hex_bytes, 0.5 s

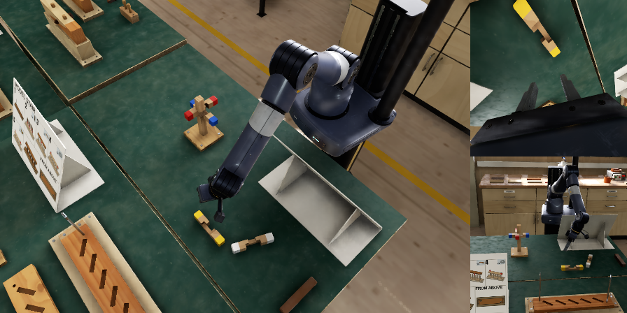R -84 986 511, -27 92 28, -93 -17 -34, 48. Base. Camera 1902, 0 83 56, 100 0 0

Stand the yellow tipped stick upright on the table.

C5981593E7DC61D48F906800800800
